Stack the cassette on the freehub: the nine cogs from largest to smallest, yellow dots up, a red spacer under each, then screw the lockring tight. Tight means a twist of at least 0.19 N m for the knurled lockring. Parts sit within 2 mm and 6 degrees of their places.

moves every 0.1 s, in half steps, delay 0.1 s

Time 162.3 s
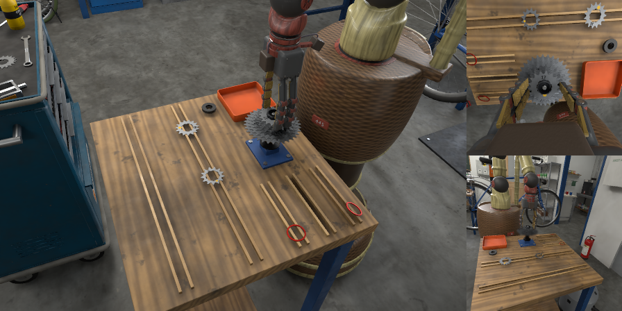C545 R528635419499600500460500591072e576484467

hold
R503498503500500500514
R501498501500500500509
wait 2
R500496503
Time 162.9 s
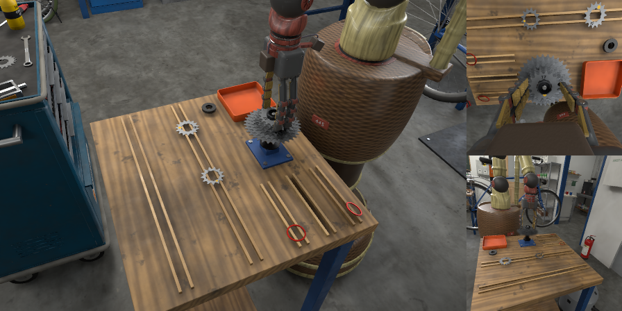C545 R528635419499600500460500592076e576485467

hold
hold
hold
R500496503
R500484503
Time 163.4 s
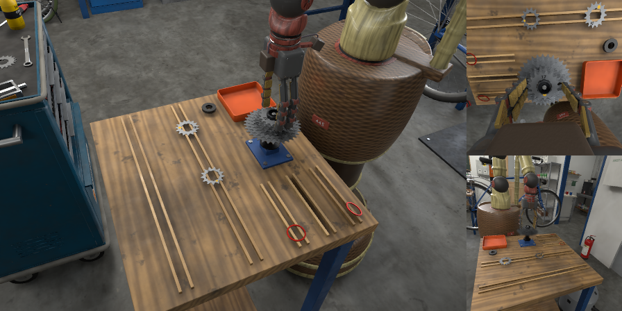C545 R528635419499600500460500591081e576485467

R501470499500502500500
R503448483500512500500
R508438463500526500472
R509450431500542500500
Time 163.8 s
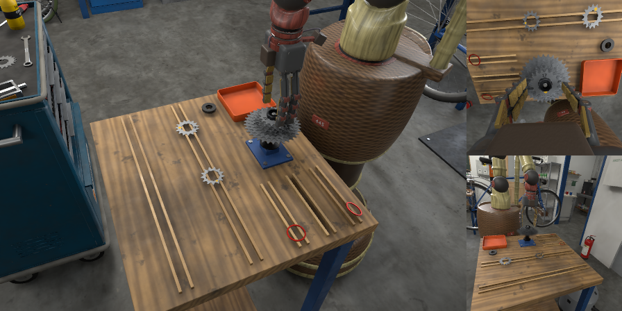C545 R528630418499600500462500593081e578483469

R513476407500554500500
R514504391499562499500
R516520387499568499500
R519532392497574500500
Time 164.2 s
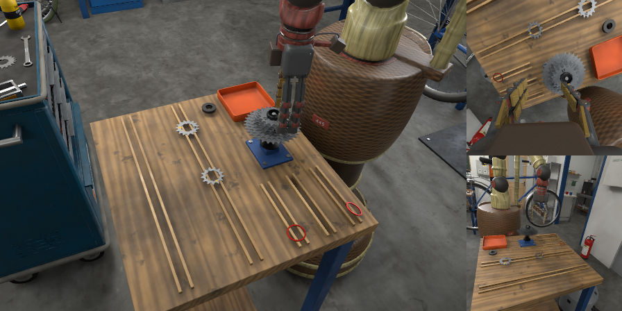C545 R530624401499600501497499600074e578484462

R517538397497576500500
R517544402497576500500
R516550404497574500500
R515558408496572501500
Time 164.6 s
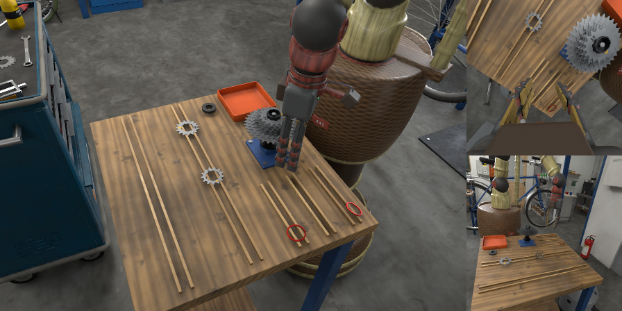C545 R533631379499600502548498588053e574491445

R513564415496566501500
R511564429497556500500
R508560443497544500500
R505554463496532501500
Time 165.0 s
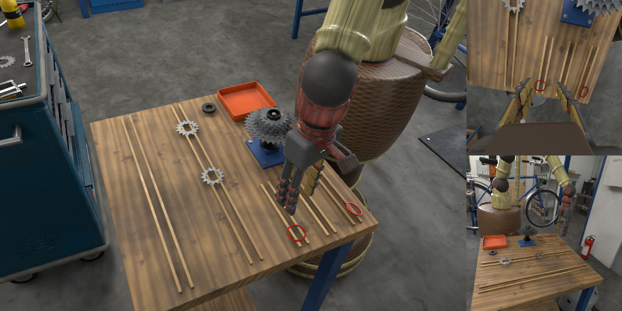C545 R536644361500600502582499557053e570502429

R504548479496522501500
R501534493497514500500
R500520497
R500508503
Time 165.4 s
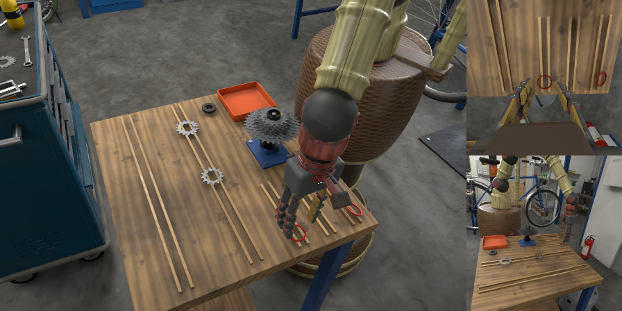C545 R537654355500600502591500541053e569510422

hold
hold
hold
R500508503
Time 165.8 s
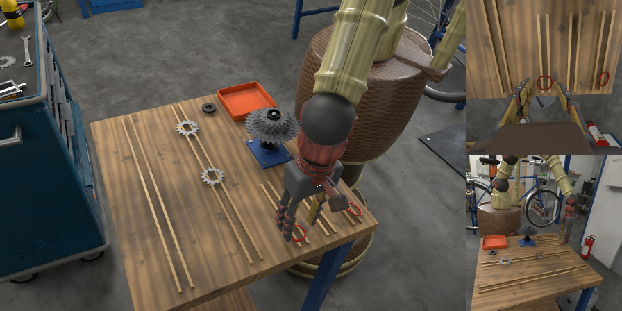C545 R537656355500600501591500541053e568510421

R500520503
R501526504
R503520503500502500481
R501512501
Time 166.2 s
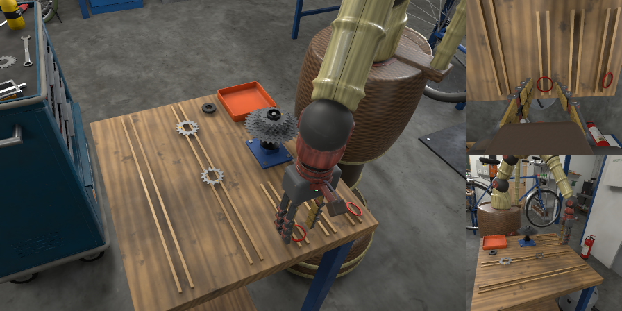C545 R537660355500600501591500541053e568513420

R500504503
R500500503
hold
hold
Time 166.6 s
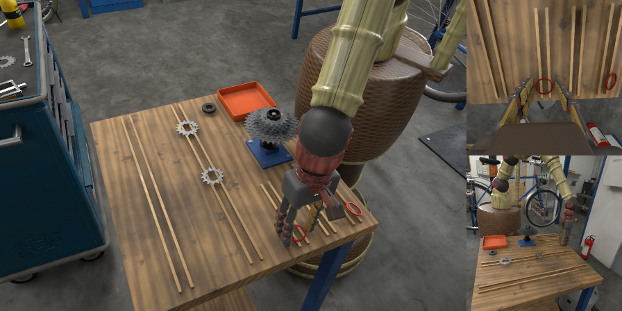C545 R537662355500600501592500540050e567514419

hold
hold
hold
R500484503
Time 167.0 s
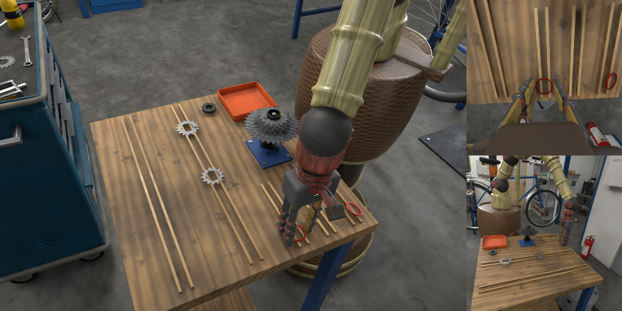C545 R537662355500600501592500540040e567514419

R499468504
R499442510
R497424523
R495412545
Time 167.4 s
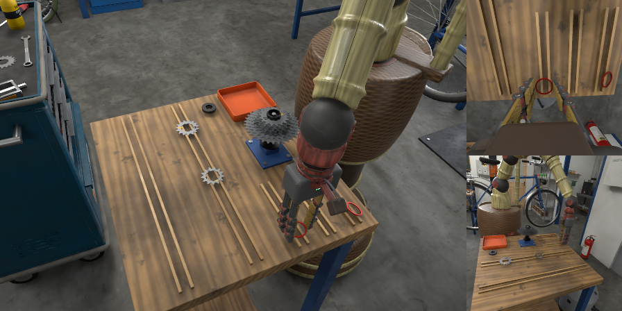C545 R537657355500600501592500540040e568510422

R491414564
R487422582
R484432594
R484446602501500499500
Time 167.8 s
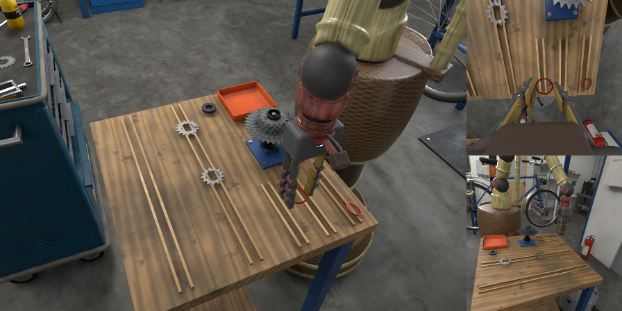C545 R536640366499600500592500540040e572498435

R484456605
R484464608
R483470609
R484478610
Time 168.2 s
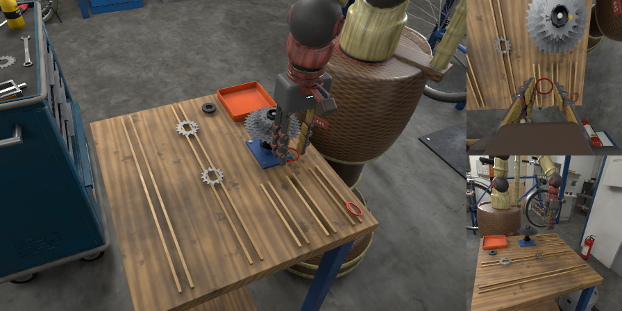C545 R532631387500600500592500540040e575488452

R484484608
R487490599
R487496588
R489504571
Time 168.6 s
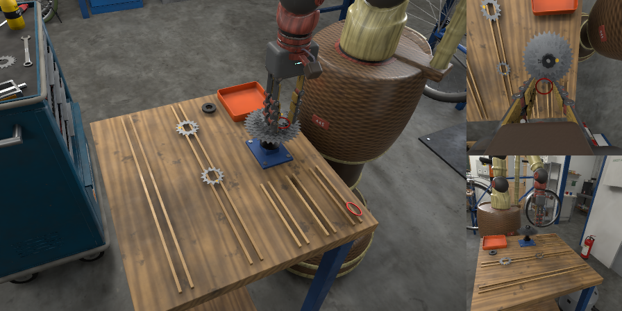C545 R529627408500600500592500540040e578483465

R491510555
R495512534
R497510520
hold
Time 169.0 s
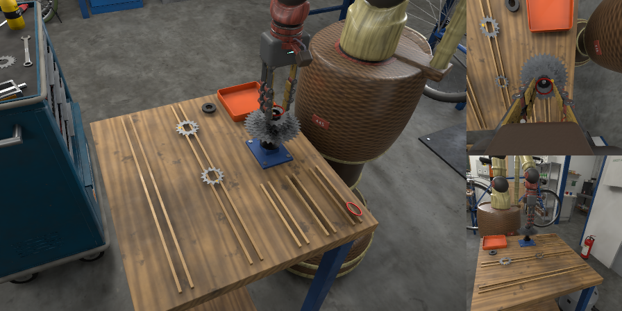C545 R528629419500600500592499540040e579483469

hold
R500498503
hold
hold
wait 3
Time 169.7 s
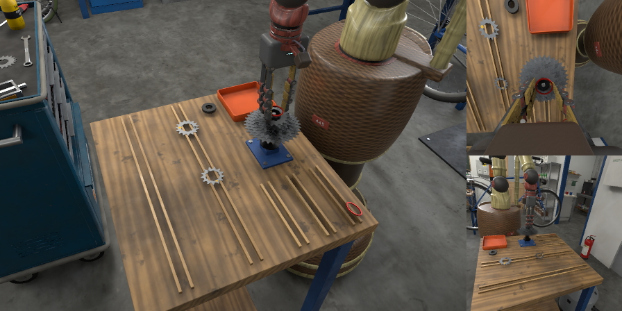C545 R527630420500600501592500540040e578483469

R497500503
R497504503
R500508503
R500510503499500501500
R500510503
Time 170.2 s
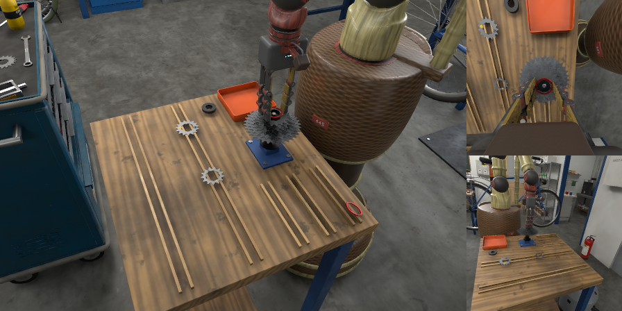C545 R527632420500600501592500540040e577483468

R501508504
R500506503
hold
hold
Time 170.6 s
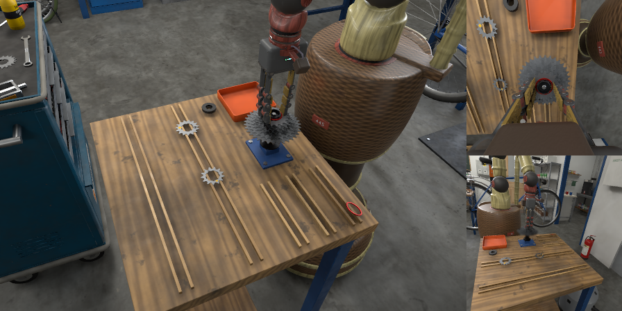C545 R527633420500600500592500540040e577484468

R500498503
hold
hold
hold
hold
R500498503
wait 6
R500498503500500500514
R500498503500500500509
hold
hold
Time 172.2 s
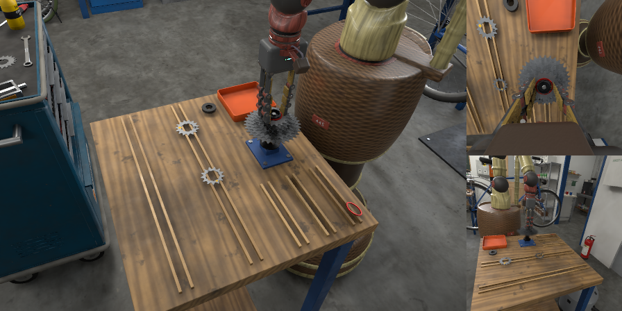C545 R527633420500600501592500540040e577484468

hold
hold
R500496503500500500527
R500488503
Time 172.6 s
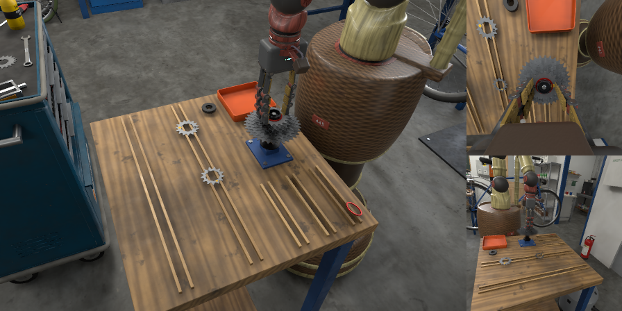C545 R527633420500600501592500540050e577484468

R499476504
R485458510
R465446516500502500500
R434456525500504500500
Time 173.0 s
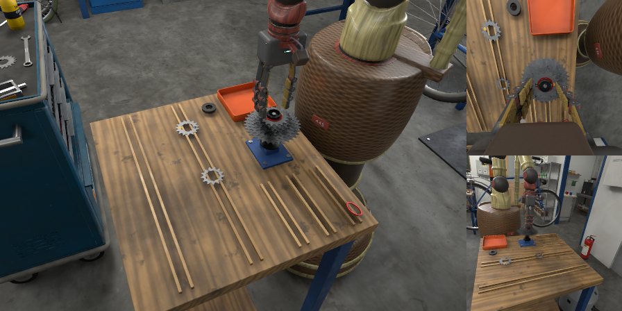C545 R525628421499600501592500540059e578483470

R411478534500506500500
R400502539501508499500
R396516538500508500500
R400528539501508501500
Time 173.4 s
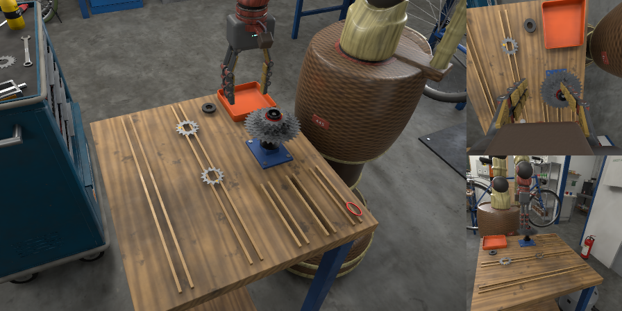C545 R507624427501600500593499536076e573483471

R403536539500508503500
R408544536500508503500
R411552533500508503500
R420562531501508501500
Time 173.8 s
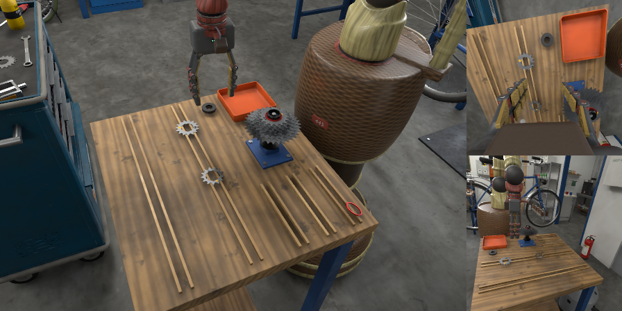C545 R488632434501600500595499531076e558489469

R427568526501508501500
R444572520501506504500
R459568516501504504500
R476558510500504503500
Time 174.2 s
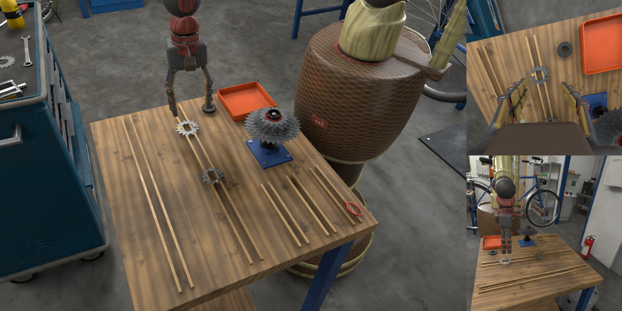C545 R473646439501600500597499526076e542499467

R489548506
R497534503
R501522501
R500508500
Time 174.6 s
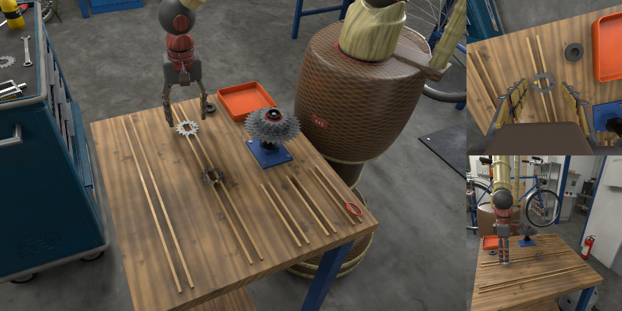C545 R471656440501600500597499524076e535506465

hold
hold
R503496500
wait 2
R504496499
R506496497
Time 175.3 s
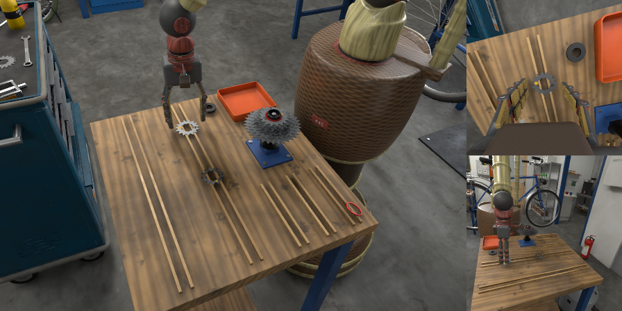C545 R470657440500600500597500524076e534507465

hold
hold
hold
R501508499
R500518500500502500500
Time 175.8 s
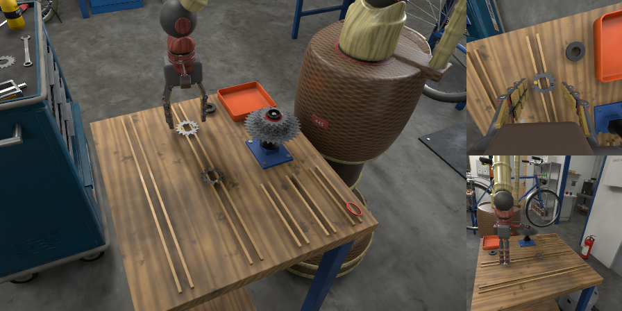C545 R471657440500600500597500524076e534507465

R500522500
R500518500500500500481
R503512500
R504506501
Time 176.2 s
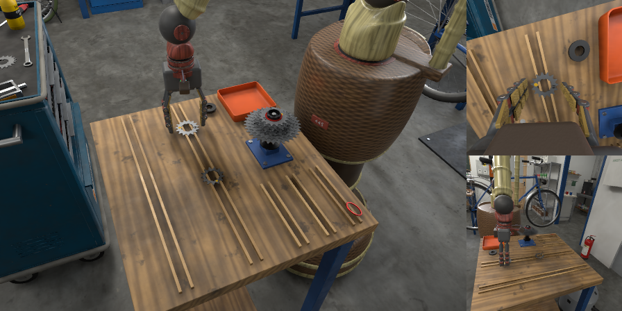C545 R470661439500600500597499524076e532509464

hold
hold
hold
hold
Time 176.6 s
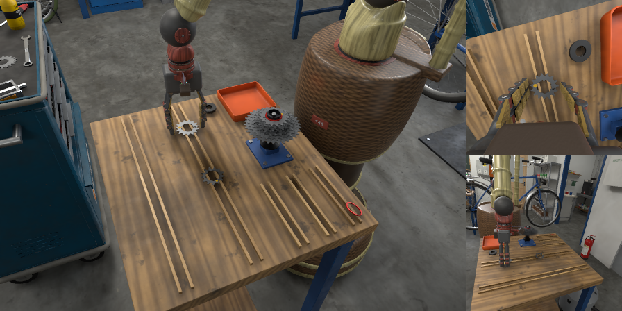C545 R470662439500600500597500524069e532510464

hold
hold
R503484500
R503468500500496503500
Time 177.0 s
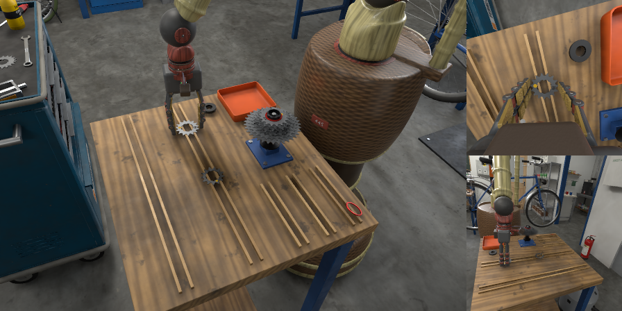C545 R470662439500600500597500524064e532510464

R507440499500476503500
R516420496500450500500
R525414491501426499500
R535422490501410499500
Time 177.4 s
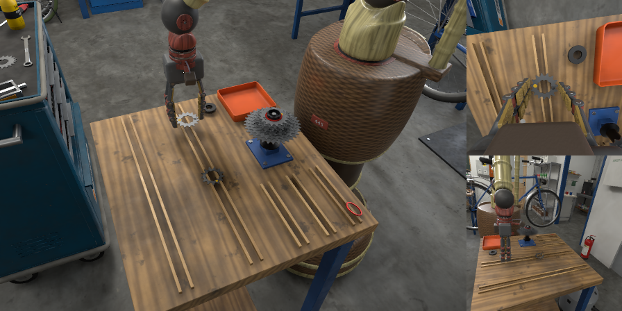C545 R472652439499600500592501540064e537504466

R542434485501402499500
R546442484501400499500
R551452482501400499500
R551458482499402499500
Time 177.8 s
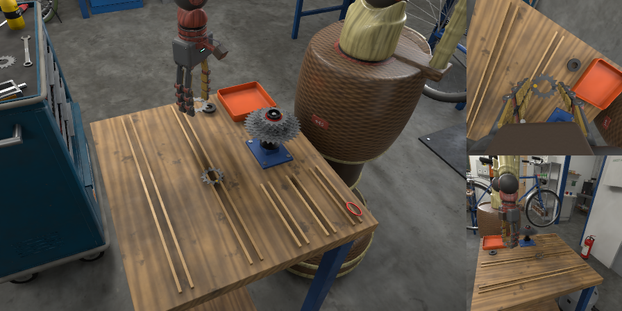C545 R479639436499600500548500588064e548495467

R554466482499402499500
R554470482500400500500
R554476482501400499500
R554478482501402499500
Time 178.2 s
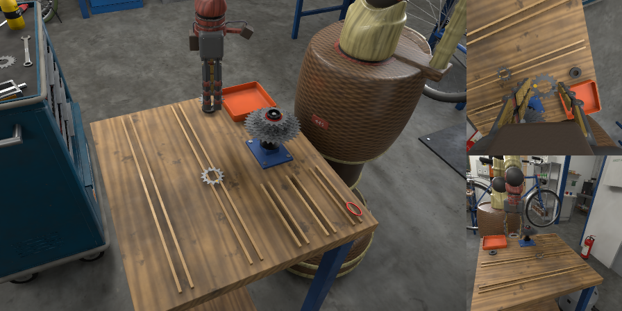C545 R490632432498600499479500598064e558489469

R555482481500402500500
R556484480500400500500
R561488481501400499500
R562490480500402497500
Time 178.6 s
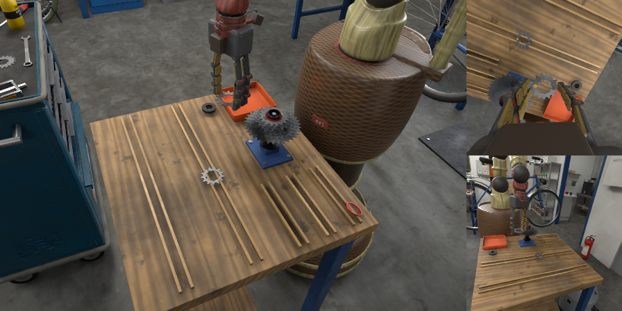C545 R501629428499600499421499561064e566486469

R565494479499402499500
R565496479499404499500
R565498479500412500500
R562502480499422499500
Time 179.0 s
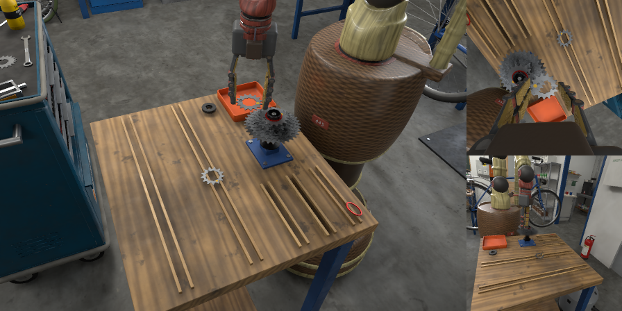C545 R514628424499600499400499496064e573484470

R554506482499438499500
R545508485499452499500
R531508491499468499500
R520508497499482499500
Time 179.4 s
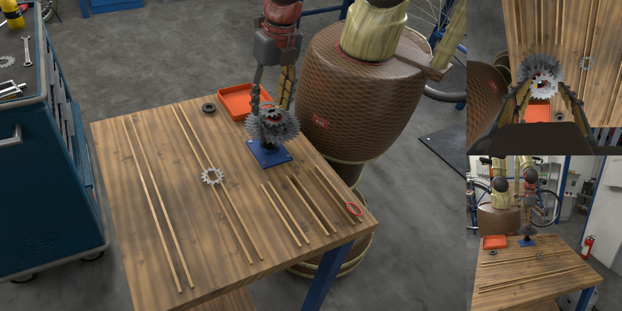C545 R525629420500600499413499451064e578483469

R507504501500492500500
R501500501500498500500
hold
hold
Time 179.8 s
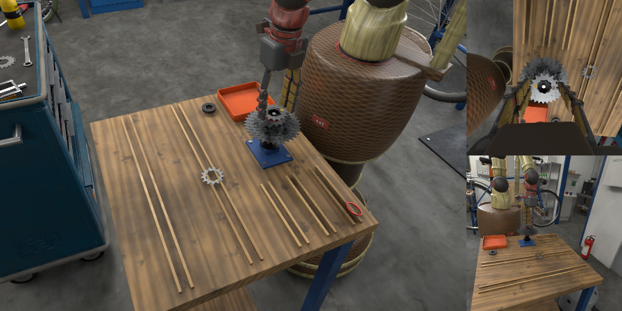C545 R528631419500600499417500444064e578483469

hold
hold
R499496504
R497496506
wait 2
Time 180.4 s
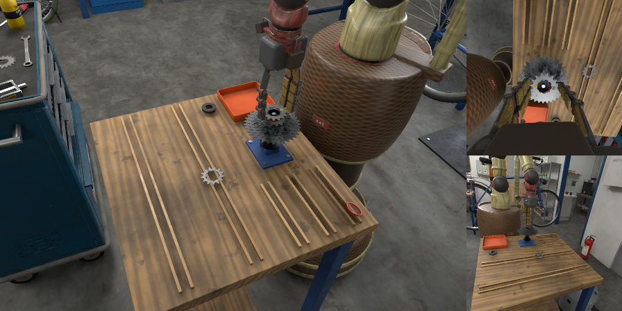C545 R528631419500600499417500444064e578483469

R500498503
hold
R501498504
hold
R503498506
R501502504
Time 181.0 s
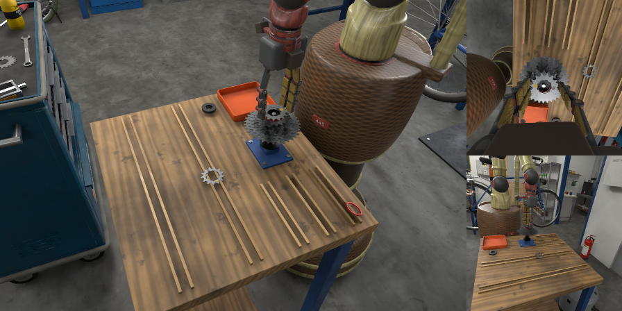C545 R528631419500600499417500444064e578483469

R501506504
R500508503
R500508503
R500506503
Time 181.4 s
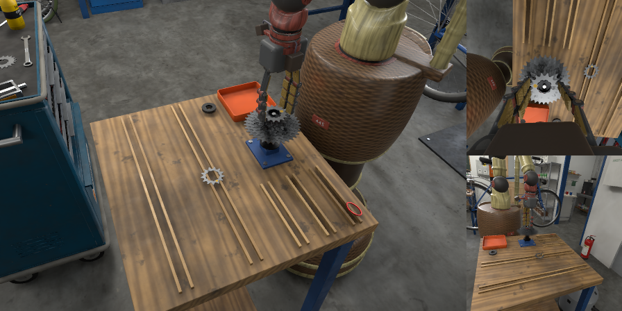C545 R528633420500600499417500444064e577484468

R500504503
hold
hold
R500498503500498500514
R500498503500498500509
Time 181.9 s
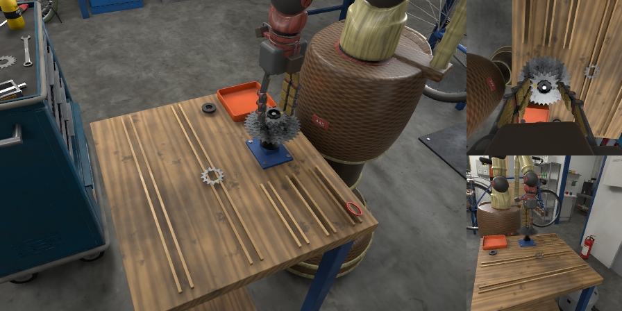C545 R528634420500600499417500444064e577484468

R500498503500500500500
hold
hold
hold
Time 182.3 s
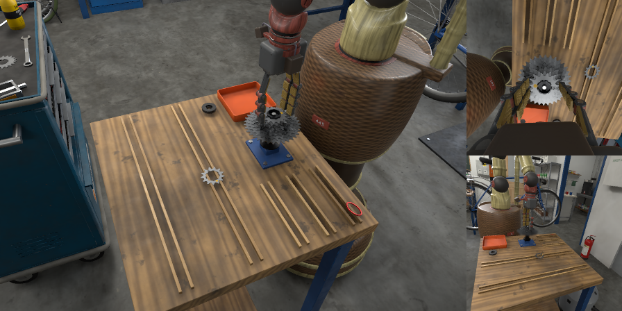C545 R528634420500600499417500444072e576484468

R501496501
R501484501500502500500
R503470500500508500500
R515452484500534500500
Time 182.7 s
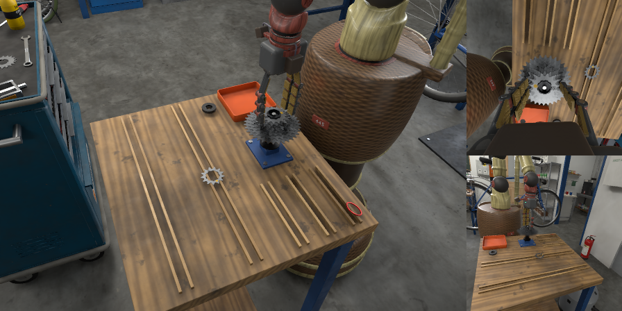C545 R528633420500600499417500444073e577484468

R534446466500562500460
R549458447500584500460
R556478437499596499460
R554496439499602499500
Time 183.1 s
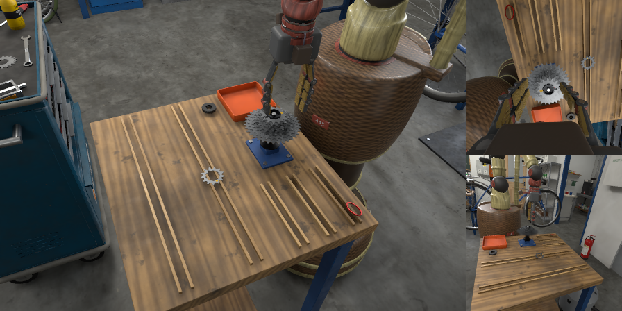C545 R534624413499600499402499479073e583481470

R550504443499604499460
R548510449499604499460
R546514450497602497460
R543518453497602497500
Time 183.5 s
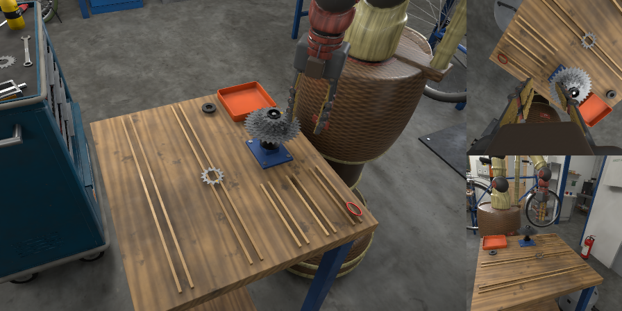C545 R544624400498600500413499549047e584482465

R542520454499602499500
R542524454499604499500
R542526454499604499500
R541532456499602499500
